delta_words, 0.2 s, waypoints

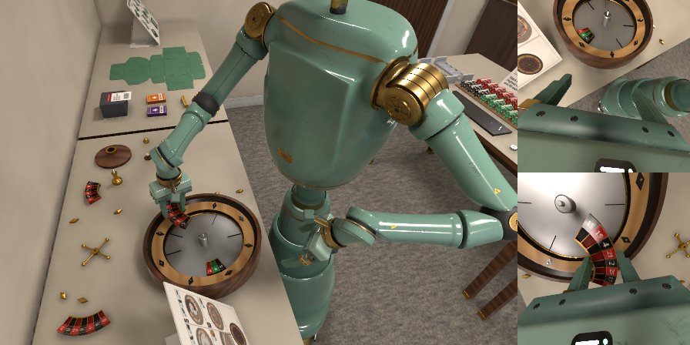R -241 787 661, -5 100 -5, -82 -7 -57, 45. L 116 728 499, -57 77 28, 44 0 90, 110. Base. Camera 1754, 2 68 73, 100 -3 0

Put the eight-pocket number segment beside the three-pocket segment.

R right 11 up 1 near 41 tipnear 1 ccw 9 tipleft 1 close 10 L right 0 B500500500
